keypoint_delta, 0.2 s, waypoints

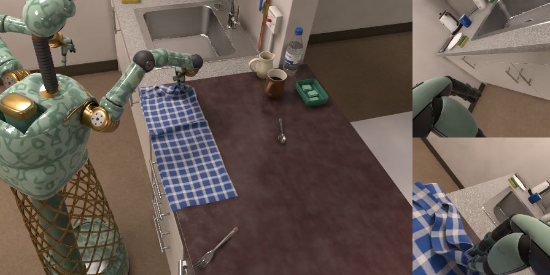R -40 1112 1360, 0 100 1, -42 -1 91, 0, tips 11 33 105, 18 40 105, 3 41 106. L -490 1067 1445, 0 100 0, -15 0 -99, 81, tips 13 10 103, 18 -89 104, 3 -89 105. Camera 1173, 4 72 69, 100 -5 0

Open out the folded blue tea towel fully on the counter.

R507487527495501511498499512t507538476i496476485m502485491 L500500500
